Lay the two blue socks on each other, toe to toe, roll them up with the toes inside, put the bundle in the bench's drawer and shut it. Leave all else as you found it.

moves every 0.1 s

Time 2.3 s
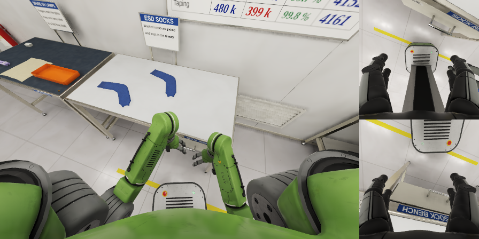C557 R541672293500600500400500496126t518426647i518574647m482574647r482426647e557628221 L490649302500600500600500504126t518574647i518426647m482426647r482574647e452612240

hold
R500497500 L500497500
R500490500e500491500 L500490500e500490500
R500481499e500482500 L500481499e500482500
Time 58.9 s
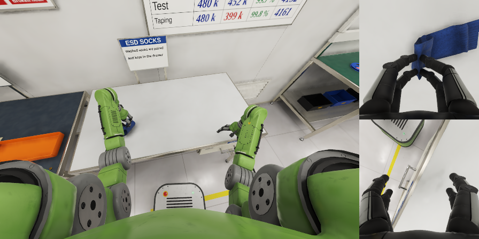C557 R580675330483598497436491577126t518429647i518571647m482571647r482429647e559624262 L414667352503600502400503506002t518507647i518489648m482491648r482508647e439622279

L481497500499486488500
L481498500500486488500
L482499499500485489500
L482502498500485489500
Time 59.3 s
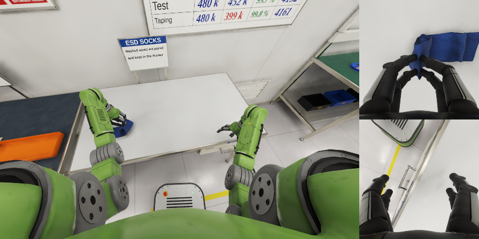C557 R580675330483598497436491577126t518429647i518571647m482571647r482429647e560624262 L407667352519598504403520485002t518507646i518489648m482491648r482508647e431620283

L481508495502485489500
L479514493504485489500
L479517491505485490500
L480518491505485490500
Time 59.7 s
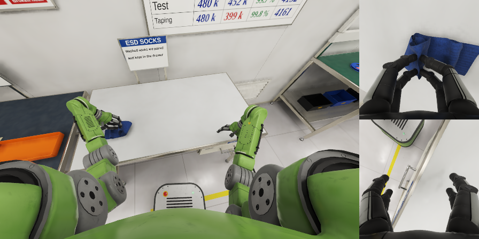C557 R580675330483598497436491577126t518429647i518571647m482571647r482429647e560624262 L399672350532594513411534469002t518507646i518489648m482491648r482508647e424623280

L481519491504485489500
L482517492504486490500
L488510494503491494500
L496503497
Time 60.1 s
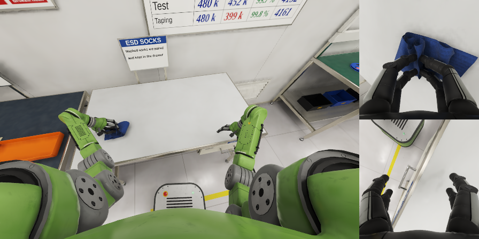C557 R580675330483598497436491577126t518429647i518571647m482571647r482429647e560624262 L393679348541588524424547456002t518507646i518489648m482491648r482508647e420625276

hold
hold
hold
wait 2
L501500499
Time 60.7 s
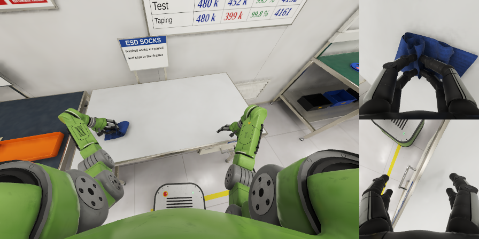C557 R580675330483598497436492577126t518429647i518571647m482571647r482429647e560624262 L393679348541588524424547455002t518507646i518489648m482491648r482508647e420626276

hold
hold
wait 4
L499498498
L498496497t501493496i500516492m500515492r500486493
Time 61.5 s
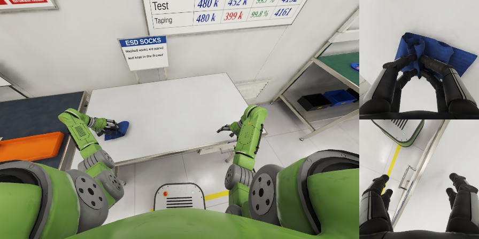C557 R580675330483598497436492577126t518429647i518571647m482571647r482429647e560624262 L392678348541588524424547455002t518507646i518489648m482491648r482508647e420626276

L498496497t501508499i500499497m500497497r500504498
L498496497t501519501i500485499m500483499r500518500
L497496497t500520501i500481500m500481500r500521500
L498494498499501501500i500483501m500483501r500518501
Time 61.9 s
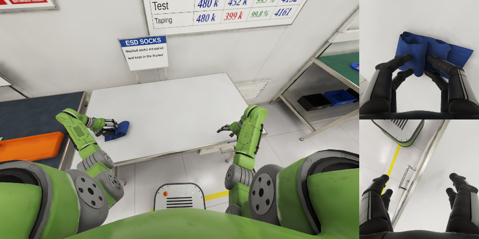C557 R580675330483598497436492577126t518429647i518571647m482571647r482429647e560624262 L391677347540588524424547455034t518526647i518476647m482476647r482524647e419625276

L501487500497503506500t500505500i500493500m500492500r500508500
L505480502494505511500m500498500r500502500
L510480503493506514500
L515484505493507515500
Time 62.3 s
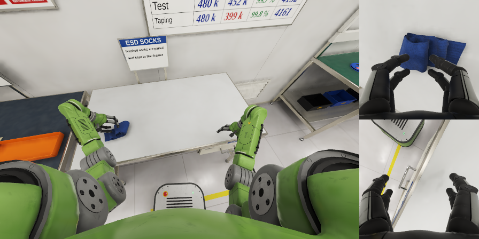C557 R580675330483599497436492577126t518429647i518571647m482571647r482429647e560624262 L393671347529594516416534457041t518529647i518472647m482472647r482528647e423623278

L517490505494508515500
L518494506494508515500
L519496506494508514500
L520496506495508514500
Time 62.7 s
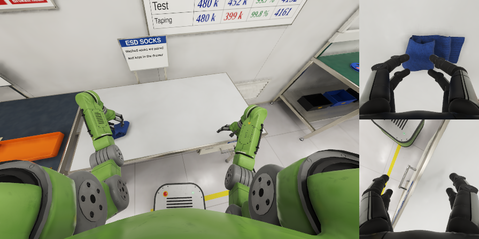C557 R580675330483599497436492577126t518429647i518571647m482571647r482429647e559624262 L400668350507600504406508467040t518528647i518472647m482472647r482528647e430622281

L520498505495508514500
L519499505495508515500
L517500505495508515500
L515502504496508515500
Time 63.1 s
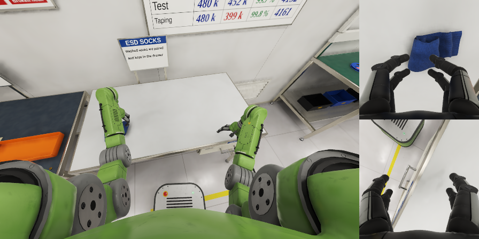C557 R580675330483598497436492577126t518429647i518571647m482571647r482429647e559624262 L406668352488599498403488477040t518528647i518472647m482472647r482528647e438623282

L512505502497507515500
L510507500497507516500
L509508500498507516500
L507508500498507515500
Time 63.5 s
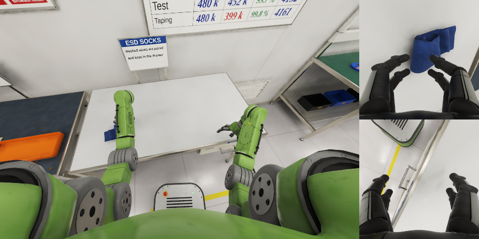C557 R580675330483598497436492577126t518429647i518571647m482571647r482429647e559624262 L410671353463593496408463489040t518528647i518472647m482472647r482528647e445626281

L504505499499504509500
hold
hold
L500500499500500500500
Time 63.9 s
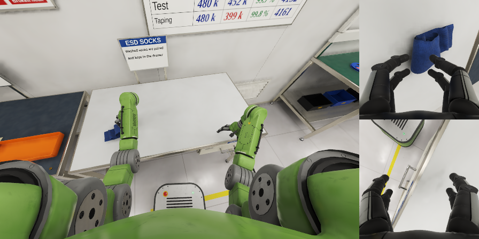C557 R580675330483598497436491577126t518429647i518571647m482571647r482429647e559624262 L411672353458591497410458492040t518528647i518472647m482472647r482528647e447627279

L499501499500501500500t500496500i500503500m500503500r500497500
L498508498500504500500t500494500i500505500m500505500r500495500
L496516497500507500500t500494500i500505500m500505500r500495500
L495520496500508500500t500494500i500505500m500505500r500495500
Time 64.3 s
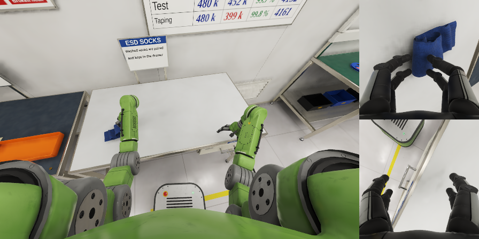C557 R580675330483598497436491577126t518429647i518571647m482571647r482429647e559624262 L410677353458591499409458498030t518522647i518476647m482476647r482524647e447629278

L495518496500508500500t500494500i500505500m500505500r500495500
L497511497501506500500t500494500i500505500m500505500r500495500
L499505498t500494500i500505500m500505500r500495500
L500502499t500494500i500505500m500505500r500495500
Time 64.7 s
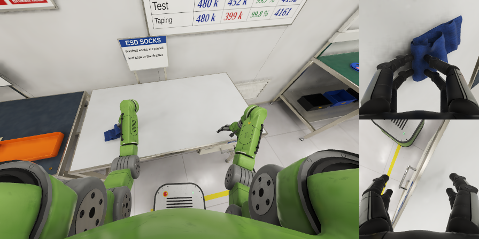C557 R580675330483598497436491577126t518429647i518571647m482571647r482429647e559624262 L409681352458591502409458504018t518516647i518482647m482482647r482518647e447631275

Lt500494500i500505500m500506500r500494500
L500501499t500493499i500505500m500506500r500494500
L499502499t500493499i500506500m500506500r500494500
Lt500493499i500506499m500506499r500494499
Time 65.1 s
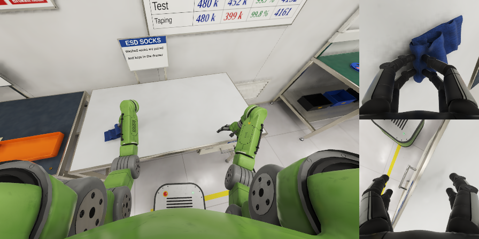C557 R580675330483598497436491577126t518429647i518571647m482571647r482429647e559624262 L409681352458591503409458504011t518511648i518485647m482487647r482514647e447631275

L500502499t500498499i500507499m500506499r500493499
L500503499i500508499m500506499r500493499
Lm500506500
L500504498i500508499m500507499r500498499
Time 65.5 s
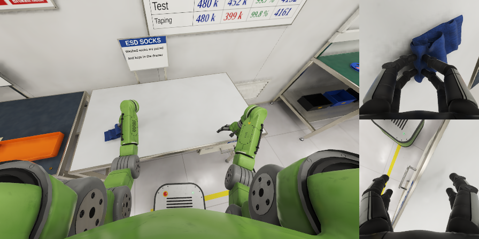C557 R580675330483598497436491577126t518429647i518571647m482571647r482429647e559624262 L409681353458591503410458504009t518513648i518488648m482490648r482512648e447631275

L499502498499499499500i500504499m500508499
L495489497499498492500t500497499m500509498
L491475496500496485500i500505498m500506498r500495498
L488466496500495482500t500492497i500513495m500510495r500487495
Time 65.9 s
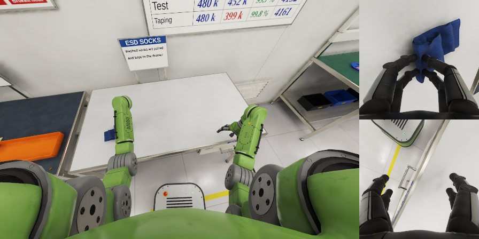C557 R580675330483598497436491577126t518429647i518571647m482571647r482429647e559624262 L407675351470595501405470500007t518512647i518489648m482493648r482514648e445629276

L487466495500494482500t500487494i500520491m500517490r500480491
L482474494501492482500t500484492i500524488m500522487r500475488
L477484493502491483500t500485493
L473491493502490484500
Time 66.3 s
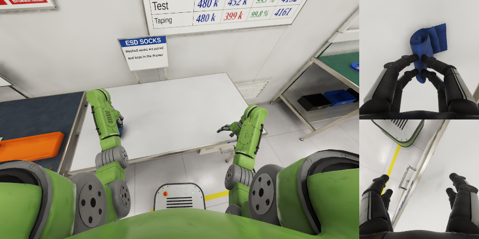C557 R580675330483598497436491577126t518429647i518571647m482571647r482429647e559624262 L400666349495600501401495489003t518510646i518491647m482493648r482512647e436623280

L472493493502489485500
L471494492502489485500
L471496491503489485500
L470501491504489485500
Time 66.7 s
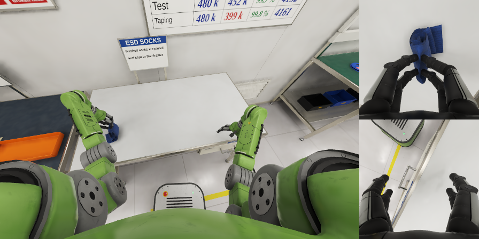C557 R580675330483598497436491577126t518429647i518571647m482571647r482429647e560624262 L388665346517598505405517473002t518510646i518491647m482493648r482511647e424618282

L470509490504489485500r500478490
L471517489505489486500
L472523489506489488500
L472525489506489488500
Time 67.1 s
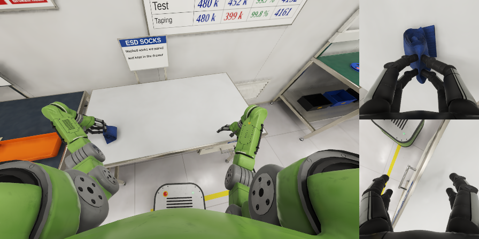C557 R580675330483598497436491577126t518429647i518571647m482571647r482429647e560624262 L376673342535592516416538461002t518509646i518491647m482493648r482511647e412618280

L474523490506490489500
L484515493504494493500
hold
L500500499501499501500
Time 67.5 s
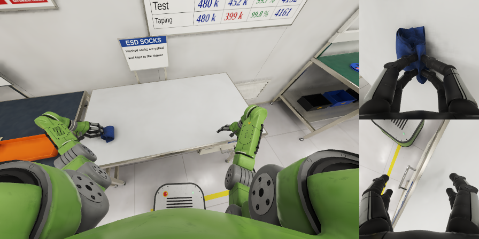C557 R581675330483599497436492577126t518429647i518571647m482571647r482429647e560624262 L371678341542588523423548457002t518509646i518491647m482493648r482511647e405616279

hold
hold
hold
hold
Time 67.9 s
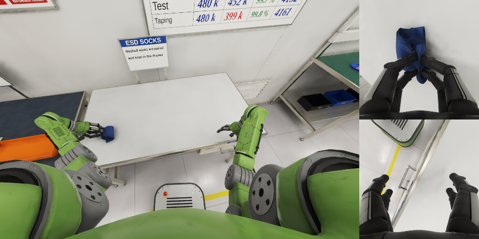C557 R580675330483598497436491577126t518429647i518571647m482571647r482429647e560624262 L370678341541588523423547457002t518509646i518491647m482493648r482511647e405617278

hold
hold
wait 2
R515502486498506501500 L500498499t500491496i500518491m500518491r500483493
R529504472497513501500 L498497498t500515504i500491502m500491502r500508503
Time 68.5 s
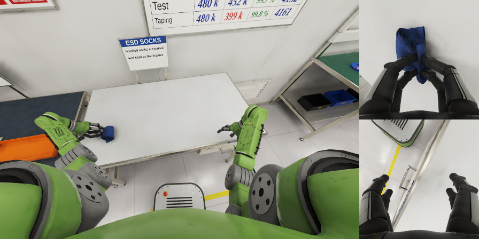C557 R583676328482598496439492579126t518429647i518572647m482571647r482429647e560624261 L370678341541588523423547457002t518509646i518491647m482493648r482511647e405617278

R535505465497516501500 L498496497t500543504i500456503m500455503r500542504
R535505466497515501500 L498495497t501551502i500446501m500443500r500556500
R532510469496516501500 L498496497t500541497i500450496m500449496r500548496
R529517473496516500500 L498494498499501501500t500522495m500473494r500525494
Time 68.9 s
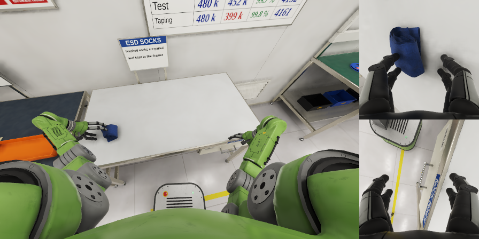C557 R595678316480598497456494589126t518429647i518572647m482571647r482429647e561624257 L369676340541588524423547457088t518554651i518450651m482450651r482553651e405616278

R522524479496515499500 L501486500496501507500i500488497
R515531484497513499500 L505477502493500513500i500496499
R505537492498509498500 L510477503492502515500m500499500r500501500
R497540497499505498500 L513483504493506515500
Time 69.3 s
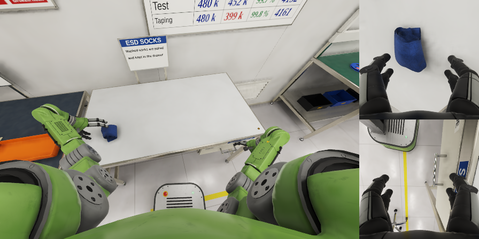C557 R603691308480598496476499597126t518429647i518572647m482571647r482429647e562630255 L370669340527595516416532455120t518568646i518432647m482432646r482568646e410617279

R492542500500502497500 L515489505493509515500
R491541501501501497500 L516493505493510515500
R492536501501501498500 L517495505493510514500
R495531501 L516496504494509513500
